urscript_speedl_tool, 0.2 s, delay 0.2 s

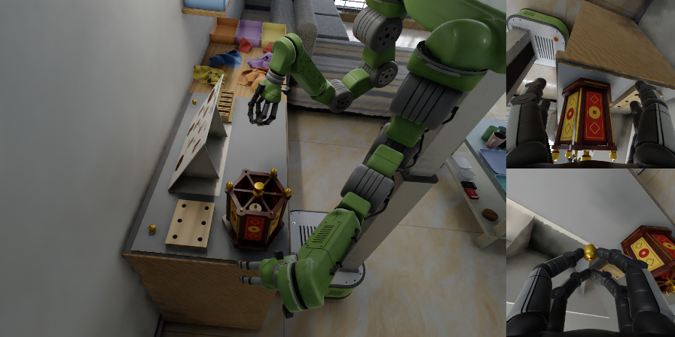R 63 597 780, -29 94 -18, 54 0 -84, 15, tips 18 -16 146, 18 15 146, -18 5 145, -18 -5 145. L 101 709 297, -10 87 49, -98 0 -20, 126, tips 18 74 147, 18 -74 147, -18 -74 147, -18 74 147. Base. Camera 1645, 6 74 67, 100 -8 0

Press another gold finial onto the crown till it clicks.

speedl(in_tool([-0.133, 0.183, 0.022, -0.07, -0.01, -0.30]), a=5) # right
rq_move(254) # right
set_thumb([0.000, 0.000, 0.000]) # right
set_index([0.000, 0.000, 0.000]) # right
set_middle([0.000, 0.000, 0.000]) # right
set_ring([0.000, 0.000, 0.000]) # right
speedl(in_tool([0.000, 0.000, 0.000, 0.00, 0.00, 0.00]), a=5) # left
rq_move(0) # left
set_thumb([0.000, 0.000, 0.000]) # left
set_index([0.000, 0.000, 0.000]) # left
set_middle([0.000, 0.000, 0.000]) # left
set_ring([0.000, 0.000, 0.000]) # left
set_base([0.000, 0.000, 0.00])
